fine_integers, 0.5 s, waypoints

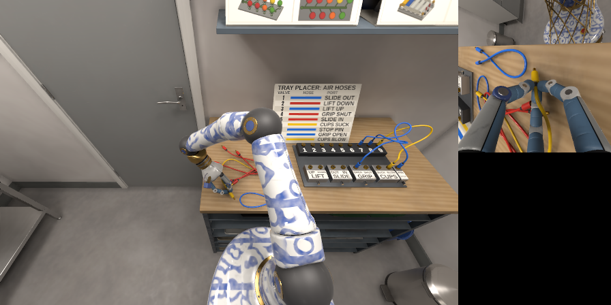R 399 156 37, -30 -57 -76, 37 67 -64, 5, tips 0 -9 148, 9 9 147, -6 8 147. Base. Head 0 50. Camera 17 151 733, 64 0 -77, 0 -100 0
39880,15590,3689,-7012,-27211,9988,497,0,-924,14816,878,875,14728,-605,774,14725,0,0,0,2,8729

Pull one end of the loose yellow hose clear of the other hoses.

40468,11876,3061,-2150,-28574,11620,0,0,-822,14748,642,3,14594,-767,157,14565,-5,7,1,0,8728
